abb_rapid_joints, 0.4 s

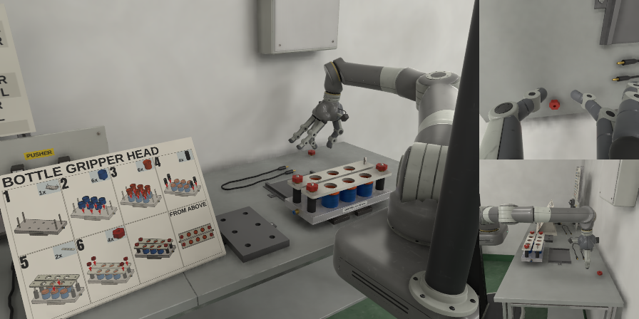R joints 64 76 85 65 -103 100 -110, 692 -338 76, 13 6 -99, 18 98 8, 44, tips 0 -35 176, 30 122 160, 0 32 178, -30 122 159. Torso joints 737. Base. Camera -268 625 524, 80 -48 -36, -53 -85 -4
MoveAbsJ [63.8,76.1,84.7,65.0,-102.9,100.5,-110.0], vmax, fine, tool0;
g_MoveTo 43.9;
Set_thumb [0.0,-34.8,176.2];
Set_index [30.3,121.8,159.6];
Set_middle [0.0,32.3,178.2];
Set_ring [-30.3,122.1,159.3];
Set_torso [737.0];
Set_base [0.0,0.0,0.0];

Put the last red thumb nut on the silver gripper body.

MoveAbsJ [57.4,78.4,83.1,53.8,-102.7,99.4,-131.6], vmax, fine, tool0;
g_MoveTo 44.1;
Set_thumb [0.0,-35.0,176.2];
Set_index [30.3,125.9,155.5];
Set_middle [0.0,32.2,178.1];
Set_ring [-30.3,124.8,156.8];
